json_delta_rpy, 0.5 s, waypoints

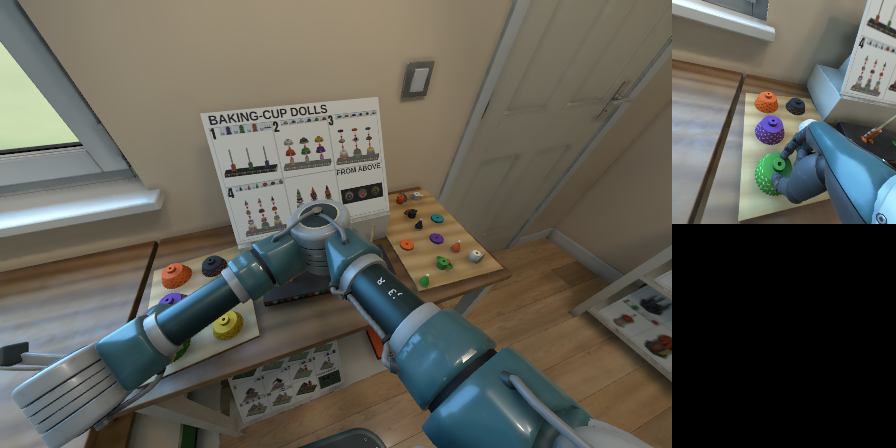R 377 269 813, 11 32 -94, 94 -33 0, 11, tips 15 29 124, 15 66 124, 7 44 67, -10 41 59, -21 40 54. Base. Head -14 43. Camera 133 -20 1281, 71 -18 -68, -25 -97 0

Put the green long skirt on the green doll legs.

{"arm": {"position": {"x": 0.0, "y": 0.3, "z": 1.9}, "rotation": {"roll": 0.0, "pitch": -0.1, "yaw": 0.0}, "grip": 0.08, "thumb": {"thumb_x": 0.0, "thumb_y": 3.0, "thumb_z": -0.7}, "index": {"index_x": 0.2, "index_y": -2.5, "index_z": -0.5}, "middle": {"middle_x": 0.0, "middle_y": 0.7, "middle_z": -0.9}, "ring": {"ring_x": 0.0, "ring_y": 0.1, "ring_z": -0.3}, "little": {"little_x": 0.2, "little_y": 0.1, "little_z": -0.3}}}
